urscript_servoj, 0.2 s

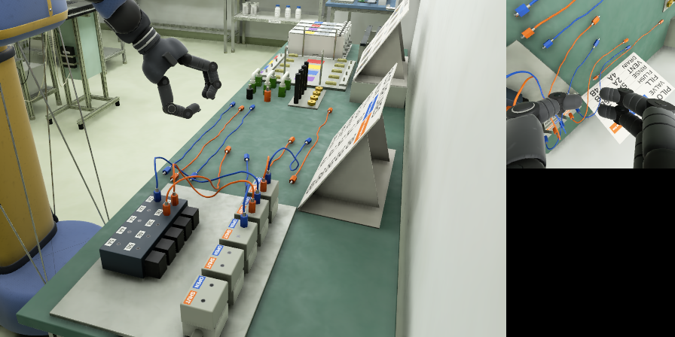R joints 84 63 -95 117 -46 -25 84, 810 -281 223, 58 25 -78, 47 68 56, 25, tips 0 -24 159, 15 23 160, -15 23 160. Torso joints 849. Camera 1176 -1233 622, -22 84 -49, 97 26 2
servoj([1.4747, 1.0917, -1.6665, 2.0487, -0.7979, -0.4349, 1.4710])
rq_move(214)
set_thumb([0.000, -0.024, 0.159])
set_index([0.015, 0.023, 0.160])
set_middle([-0.015, 0.023, 0.160])
set_torso([0.849])

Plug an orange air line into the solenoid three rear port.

servoj([1.5664, 0.9461, -1.7089, 1.9552, -0.9924, -0.3395, 1.2693])
set_thumb([0.000, -0.025, 0.158])
